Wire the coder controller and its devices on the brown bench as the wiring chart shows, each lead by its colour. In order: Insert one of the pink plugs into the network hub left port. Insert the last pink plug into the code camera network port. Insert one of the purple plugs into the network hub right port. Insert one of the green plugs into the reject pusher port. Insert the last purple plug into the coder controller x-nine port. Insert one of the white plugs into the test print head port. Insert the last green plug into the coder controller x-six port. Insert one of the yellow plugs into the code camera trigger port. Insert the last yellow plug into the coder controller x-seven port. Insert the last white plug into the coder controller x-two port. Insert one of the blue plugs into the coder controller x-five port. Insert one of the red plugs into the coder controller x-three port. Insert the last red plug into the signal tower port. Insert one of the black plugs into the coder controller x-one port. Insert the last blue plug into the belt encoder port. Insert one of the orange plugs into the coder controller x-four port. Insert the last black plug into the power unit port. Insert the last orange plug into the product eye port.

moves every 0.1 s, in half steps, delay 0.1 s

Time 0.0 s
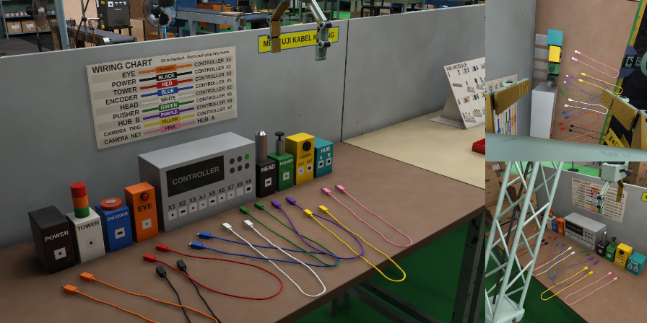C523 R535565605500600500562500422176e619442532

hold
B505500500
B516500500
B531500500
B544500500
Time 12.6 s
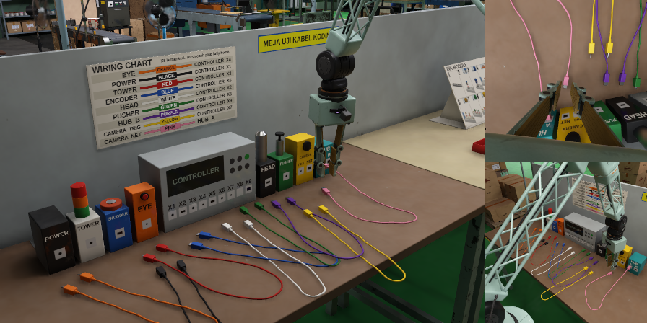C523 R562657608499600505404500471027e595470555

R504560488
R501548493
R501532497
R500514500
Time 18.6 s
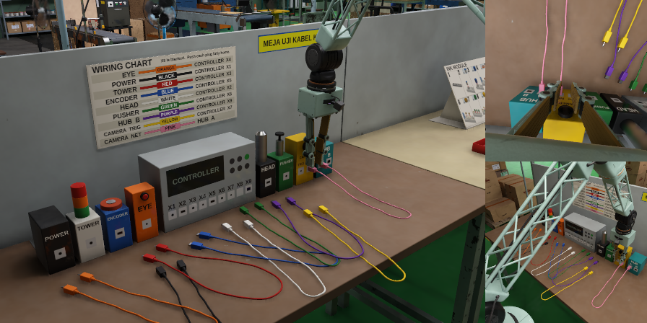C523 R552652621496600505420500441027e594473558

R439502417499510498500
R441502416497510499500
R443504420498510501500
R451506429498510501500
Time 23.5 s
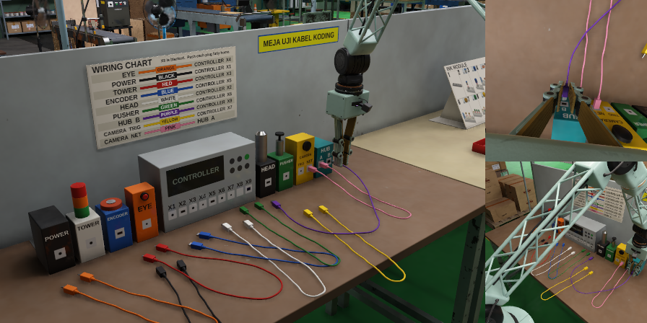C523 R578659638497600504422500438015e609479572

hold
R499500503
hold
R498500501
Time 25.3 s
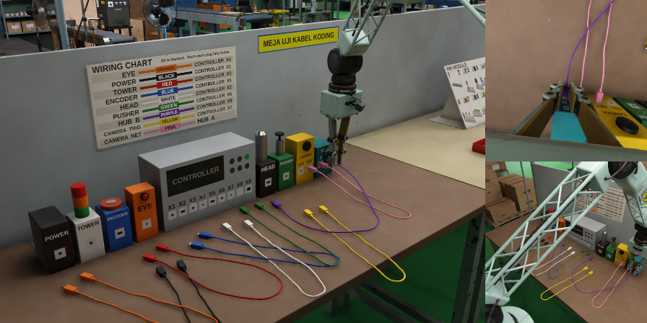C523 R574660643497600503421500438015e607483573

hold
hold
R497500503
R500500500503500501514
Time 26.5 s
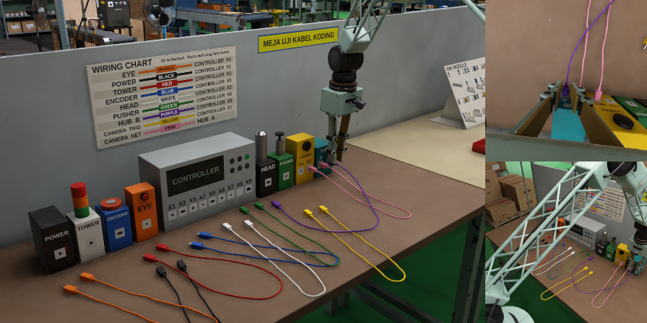C523 R574656642497600504421500438023e608480571

R433482433500502500500
R425492430
R420500429500502500500
R419502430
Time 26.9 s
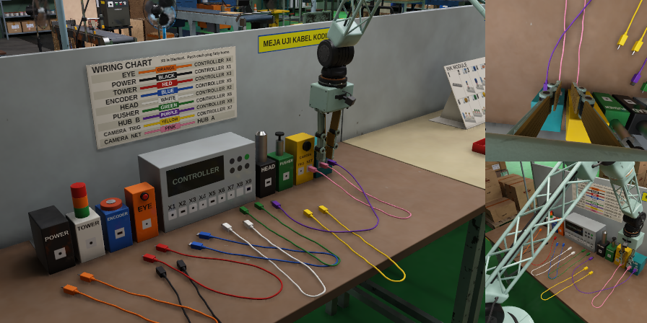C523 R561651629496600505421501439027e600474562

R422500427498502501500
R422500428499502503500
R420500429499502503500
R420500429499502503500
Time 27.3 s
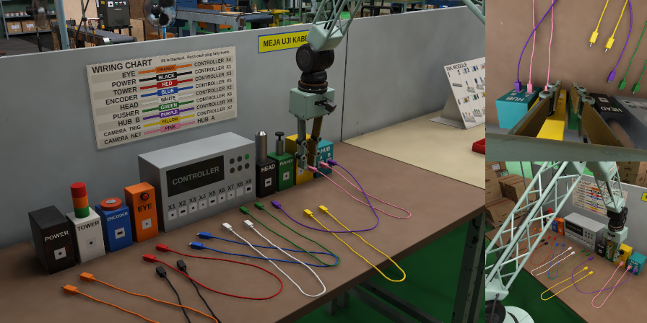C523 R544651614497600506420501440027e589472552

R420502429499502503500
R422502427499502503500
R422502427499502503500
R420502429499502503500
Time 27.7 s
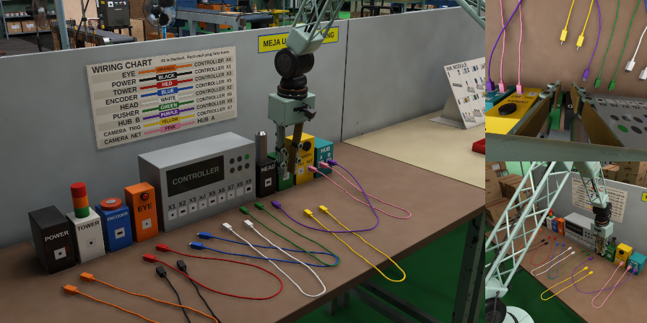C523 R527651599497600507419501442027e578471543

R425502434499502503500
R434504441499502503500
R454512458499502503500
R475518478
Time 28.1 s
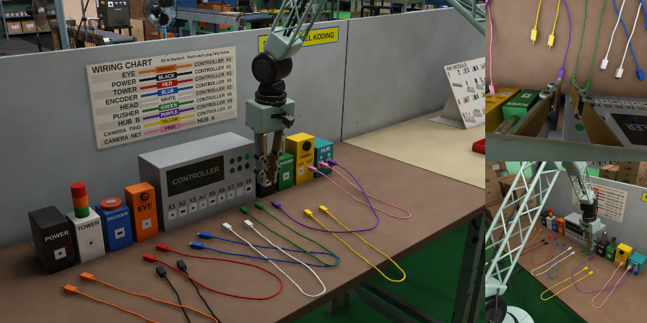C523 R511652584496600508418502444027e568472533

R491516493
R497510499
hold
R502502499
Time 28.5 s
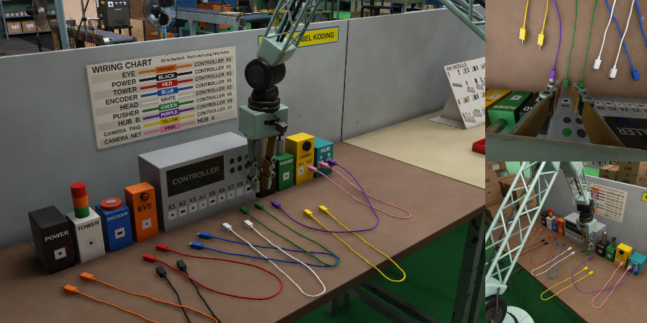C523 R508655581496600508417501444027e565474532

hold
hold
R502524499
R504548498497502499500
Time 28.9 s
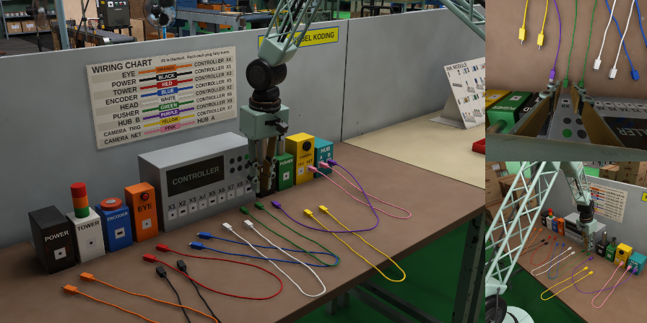C523 R508655581495600507417500444027e565474532

R502564499
R502560499
R501544497500500500500
R500530500
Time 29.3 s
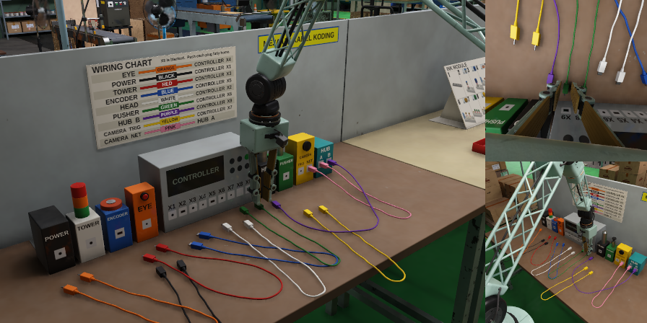C523 R509667581496600506417500445027e560482536

hold
R500504500
hold
R500500500500500500473
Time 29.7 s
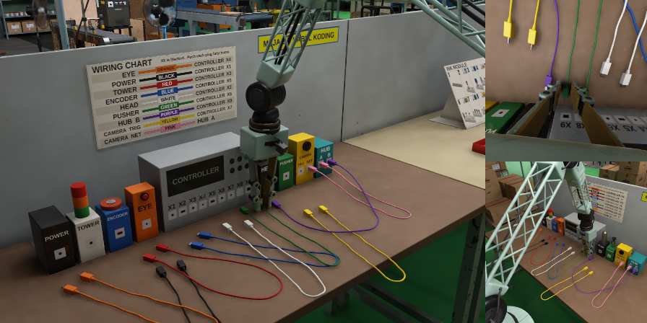C523 R509671581497600506417500445027e559485538

hold
hold
hold
hold
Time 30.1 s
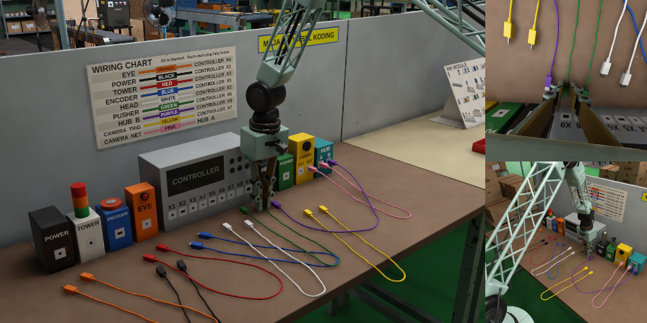C523 R509671581496600506417500445015e559485538

hold
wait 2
R500478500
R501454502500498500500
R513430510
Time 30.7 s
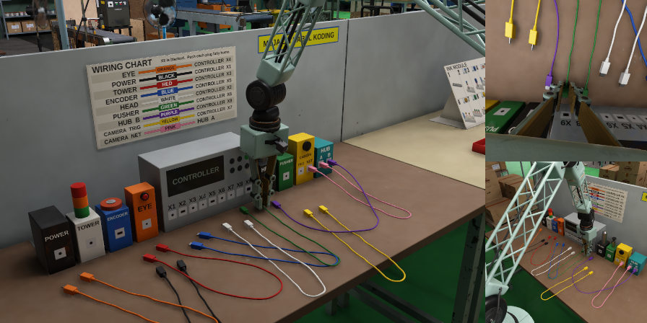C523 R508668581496600506417500445015e560484537

R529424523500496500500
R554440540497496499500
R572464559497496499500
R581490568497494499500
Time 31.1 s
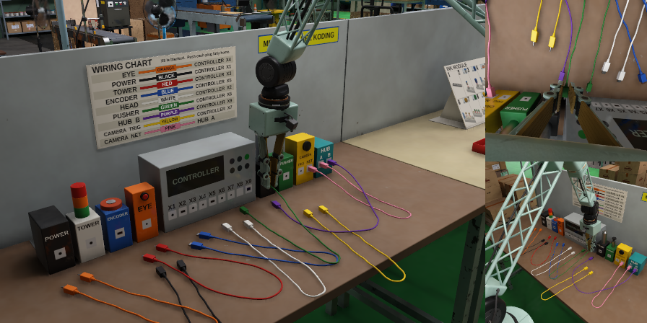C523 R516654587495600506418500442015e569473536

R584498567
R576506563501496497500
R567516556503496497500
R546524542503496497500
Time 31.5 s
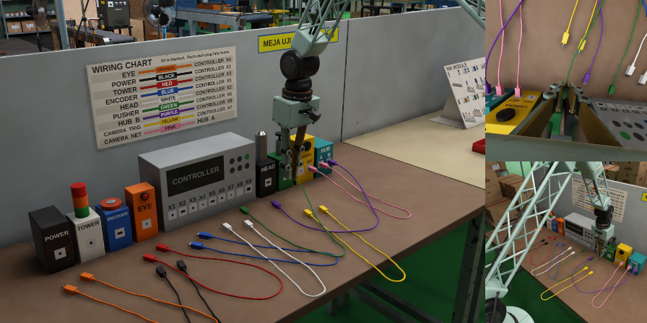C523 R533654601495600504421499439015e581472546

R522530527
R502526516
R494516511
R493506509
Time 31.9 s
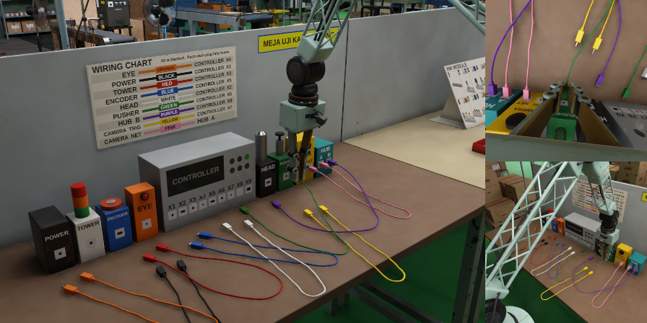C523 R537659607496600505422500438015e583476552

R494502507
R497502503
hold
hold
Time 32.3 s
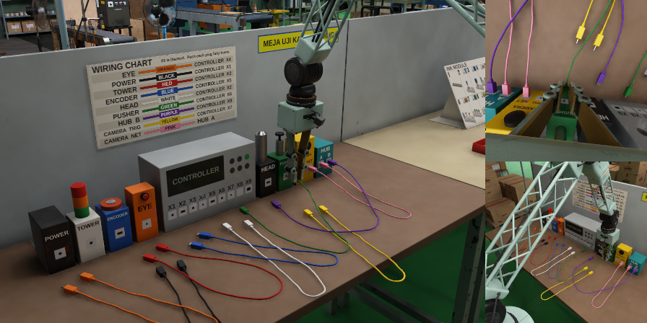C523 R536660608496600506421500438015e582477552

hold
hold
R497500503
R494498507
R493500509
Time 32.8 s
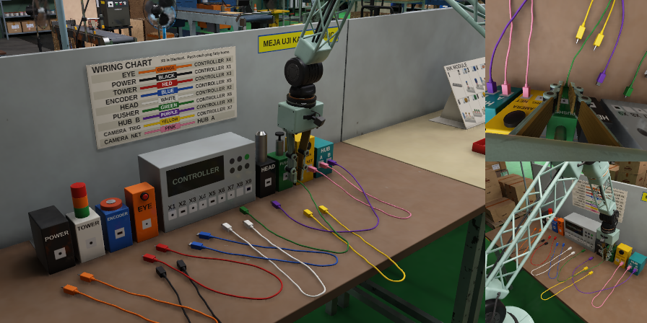C523 R536660608496600506421500438015e581478552

R495500509
R495500509
R493500509
R491500510
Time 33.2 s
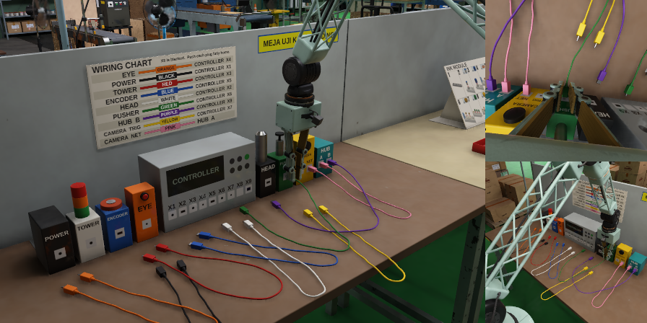C523 R535660610496600505422500438015e581479553

R491500510
R490500513
R488500514
R491500510
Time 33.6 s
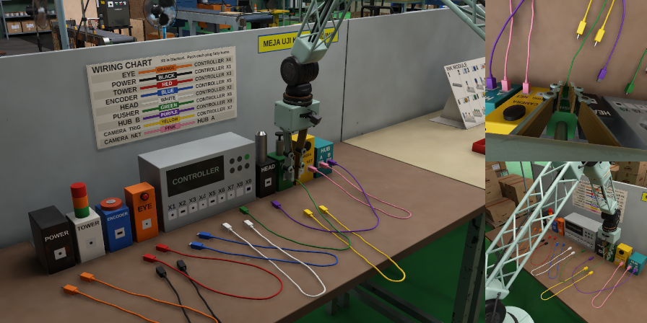C523 R534660611497600505421500438015e581479554

R493500509
hold
hold
R495500504
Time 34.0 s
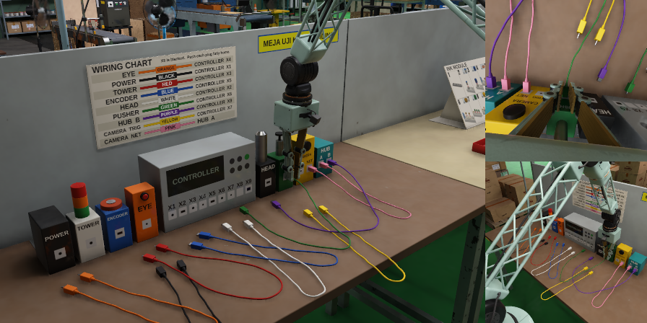C523 R534660611497600505422500438015e581480554

R500500500503500503514
R500500500501500502508
hold
R500500500500500500500
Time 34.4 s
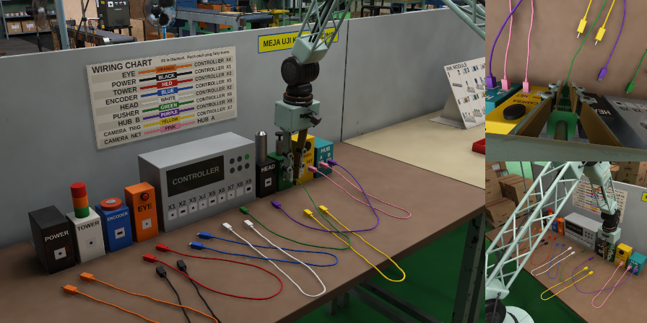C523 R534660611496600506422500438028e581479553

R501496497
R502476495500502500500
R498458486500506500504
R479456455500510500500
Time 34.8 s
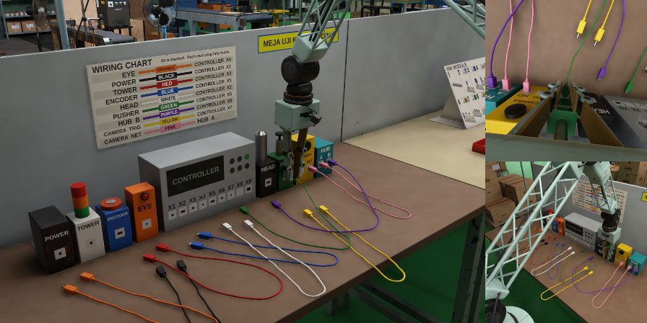C523 R534658611496600506421500438023e582478553

R457470423499512498500
R441490406497514497500
R442500407497514497500
R455514430497514499500
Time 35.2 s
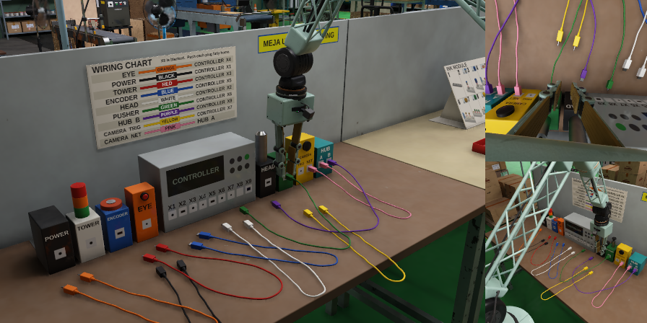C523 R526651597497600506416500446027e577471542

R471522456497514499500
R487520479
R495512493
hold
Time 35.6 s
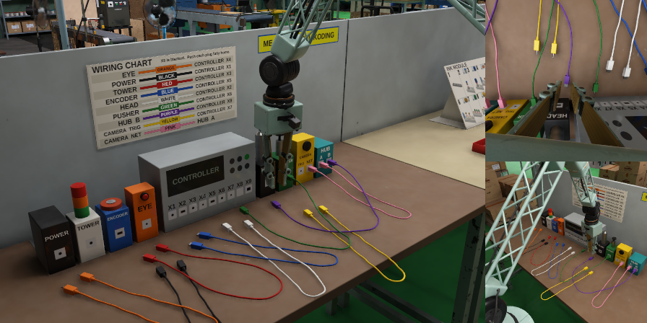C523 R520655586499600506411501454027e570473537

R501502502
hold
hold
R505522491
